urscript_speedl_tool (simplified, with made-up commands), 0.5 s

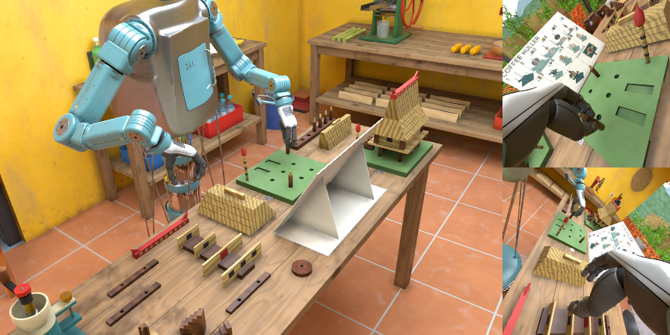R -222 668 1120, 0 100 0, 89 0 46, 52, tips 15 13 124, 24 80 126, 6 80 125. L 100 785 1548, 0 100 0, -38 0 93, 8, tips 16 -35 124, 23 -58 125, 7 -59 125. Base. Camera 1641, -2 50 87, 100 5 0

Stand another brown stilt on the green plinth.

right: speedl(in_tool([0.000, 0.000, 0.000, 0.00, 0.00, 0.00]), a=5)
right: rq_move(117)
right: set_thumb([0.000, 0.000, 0.000])
right: set_index([0.000, 0.000, 0.000])
right: set_middle([0.000, 0.000, 0.000])
left: speedl(in_tool([0.163, -0.154, -0.002, 0.00, 0.00, 0.00]), a=5)
left: rq_move(255)
left: set_thumb([0.000, 0.000, 0.000])
left: set_index([0.000, 0.000, 0.000])
left: set_middle([0.000, 0.000, 0.000])
set_base([0.000, 0.000, 0.000])
